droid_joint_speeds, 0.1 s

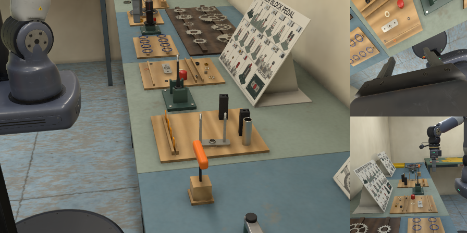R joints -32 17 94 0 70 42, 382 204 1082, -1 0 -100, -17 -99 0, 80. Torso joints 540. Base. Camera 295 -1205 1456, 13 87 -47, 99 -15 -2

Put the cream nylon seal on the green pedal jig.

[0.04, 0.13, -0.05, 0.00, -0.08, 0.23, 0.24, 0.000, 0.000, 0.000, 0.00]
